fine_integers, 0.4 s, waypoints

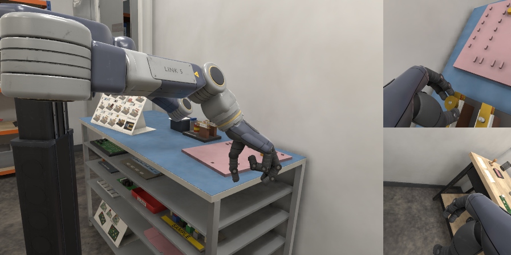R 492 -239 175, 1 -1 -100, 100 0 1, 49, tips 15 14 125, 24 79 126, 6 78 125, -10 40 66, -21 40 60. L 459 626 112, 2 0 -100, -100 -4 -2, 23, tips 18 -28 124, 24 -65 126, 6 -66 125, -9 -40 59, -22 -40 54. Base. Camera 366 -797 428, -2 97 -25, 100 3 4
49248,-23935,17514,22164,22159,-3,4911,1498,1443,12451,2390,7872,12556,586,7836,12540,-1021,3982,6646,-2117,3958,5971,45947,62641,11230,-22607,21615,-183,2253,1847,-2818,12435,2426,-6544,12555,645,-6598,12537,-947,-3982,5938,-2167,-3983,5372,0,0,0

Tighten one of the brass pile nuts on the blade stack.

49256,-24035,17487,22168,22167,27,4917,1508,1415,12448,2387,7875,12554,582,7753,12538,-1027,3992,6644,-2175,3964,5915,46084,62350,11222,-29953,9174,-19,3422,1609,-2163,12417,2326,-7144,12555,645,-7098,12537,-944,-3978,6377,-2068,-3880,5776,-9,5,3
